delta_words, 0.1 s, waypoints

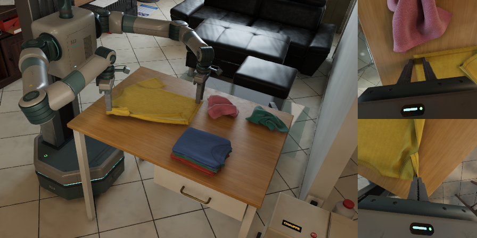R -252 890 1184, 0 100 0, 1 0 -100, 2. L 178 954 1388, 0 100 0, -38 0 -92, 32. Base. Camera 1728, 5 62 78, 100 -7 0

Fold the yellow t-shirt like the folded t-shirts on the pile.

R down 4 near 2 ccw 1 close 2 L down 2 away 1 tipaway 0 open 1 B500500500
